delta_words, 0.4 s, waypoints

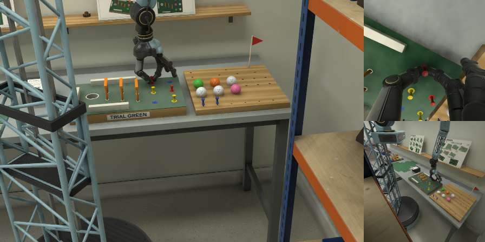R -153 789 1749, 5 100 8, 85 -9 52, 3, tips 0 -13 175, 30 96 176, 0 13 177, -30 94 176. Base. Camera 832, -2 50 87, 100 3 0

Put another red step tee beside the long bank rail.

R down 1 near 1 close 3t500507497i500500500m500488496r500500500 B500500500
